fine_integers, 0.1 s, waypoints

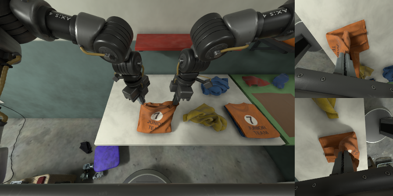R 439 -131 1013, 2 7 -100, -100 0 -2, 3. L 443 24 1011, 7 -18 -98, 79 -59 16, 3. Base. Head 0 49. Camera 128 0 1392, 66 0 -75, 0 -100 0
43922,-13079,101311,-21803,21715,499,345,44341,2420,101113,26380,13197,-277,315,0,0,0,-17,8503

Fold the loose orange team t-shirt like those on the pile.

44640,-13973,100551,-21742,21622,877,0,44945,1337,100348,27190,10068,-610,0,78,0,-3,-50,8494
